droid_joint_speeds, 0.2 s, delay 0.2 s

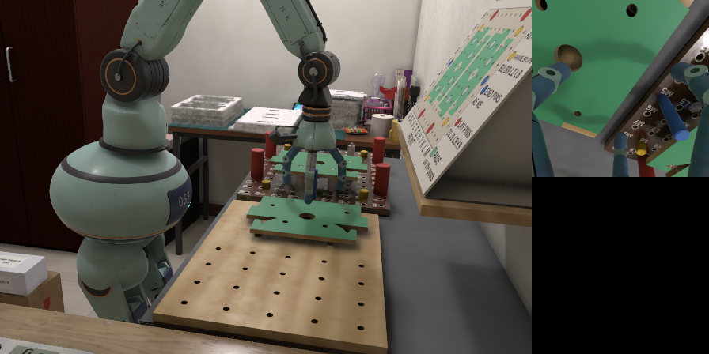R joints 9 25 118 1 33 -100, 422 -65 957, 0 0 -100, 0 100 0, 116, tips 0 -66 147, 57 33 146, -57 34 146. Torso joints 320. Base. Camera 500 -1054 1311, -17 93 -32, 98 19 3

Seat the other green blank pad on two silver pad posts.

[0.01, 0.04, 0.00, 0.00, -0.03, -0.01, 0.18, 0.000, 0.000, 0.000, 0.000, 0.000, 0.000, 0.000, 0.000, 0.000, 0.000, 0.000, 0.000, 0.00]
